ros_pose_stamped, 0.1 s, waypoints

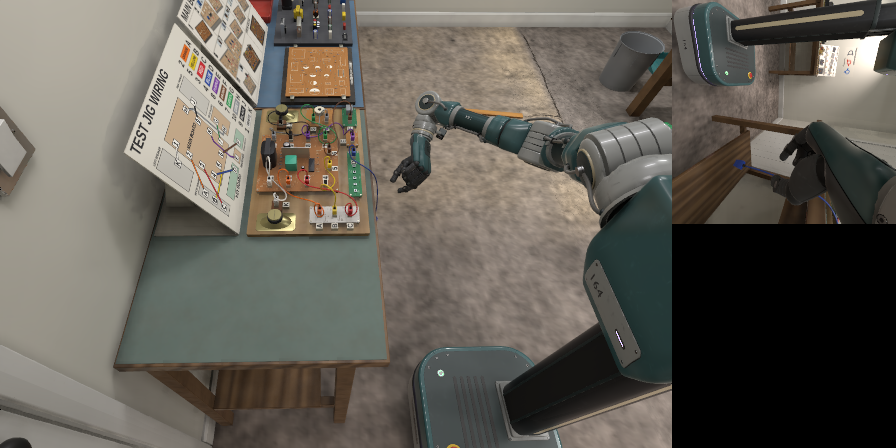R 283 -504 704, 70 29 -65, -39 92 0, 13, tips 15 27 124, 15 66 125, 6 44 74, -10 40 66, -21 39 60. Base. Camera 484 217 1550, -3 -57 -82, -100 2 1
pose: {position: {x: 0.2826, y: -0.5044, z: 0.7037}, orientation: {x: -0.178, y: 0.892, z: 0.083, w: 0.407}}
gripper: {position: 0.0130}
thumb: {thumb_x: 0.0148, thumb_y: 0.0272, thumb_z: 0.1240}
index: {index_x: 0.0154, index_y: 0.0662, index_z: 0.1254}
middle: {middle_x: 0.0061, middle_y: 0.0441, middle_z: 0.0740}
ring: {ring_x: -0.0101, ring_y: 0.0402, ring_z: 0.0658}
little: {little_x: -0.0215, little_y: 0.0388, little_z: 0.0597}
base: {forward: 0.0000, left: 0.0000, turn_left: 0.000}

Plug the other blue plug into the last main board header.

pose: {position: {x: 0.2835, y: -0.5046, z: 0.6850}, orientation: {x: -0.179, y: 0.892, z: 0.083, w: 0.407}}
gripper: {position: 0.0127}
thumb: {thumb_x: 0.0149, thumb_y: 0.0270, thumb_z: 0.1240}
index: {index_x: 0.0153, index_y: 0.0666, index_z: 0.1254}
middle: {middle_x: 0.0065, middle_y: 0.0441, middle_z: 0.0734}
ring: {ring_x: -0.0101, ring_y: 0.0401, ring_z: 0.0654}
little: {little_x: -0.0214, little_y: 0.0392, little_z: 0.0600}
base: {forward: 0.0000, left: -0.0009, turn_left: 0.000}
